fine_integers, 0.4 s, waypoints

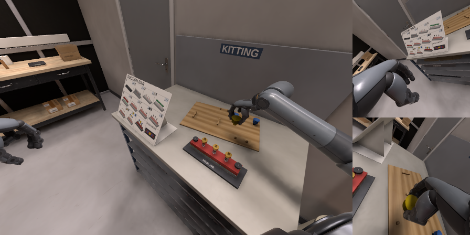R 519 -458 1006, 1 0 -100, 99 15 1, 32, tips 16 21 123, 26 69 125, 6 71 125, -14 43 56. L 450 300 1129, 0 0 -100, -96 29 0, 32, tips 17 -22 124, 26 -71 124, 6 -71 124, -13 -40 67. Base. Head -17 38. Camera 132 -25 1412, 75 -23 -62, -29 -96 0
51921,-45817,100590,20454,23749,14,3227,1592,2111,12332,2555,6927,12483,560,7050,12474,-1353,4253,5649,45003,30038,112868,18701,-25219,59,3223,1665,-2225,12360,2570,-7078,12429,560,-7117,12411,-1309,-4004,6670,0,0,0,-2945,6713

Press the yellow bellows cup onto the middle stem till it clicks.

46237,-35631,101751,14788,27727,73,1641,2108,6290,10634,2353,4751,11764,560,4878,11566,-1334,4179,5713,45009,30041,112867,18710,-25225,66,3213,1684,-2200,12365,2597,-7072,12432,560,-7104,12406,-1321,-4006,6593,-3,-1,-5,-2954,6712
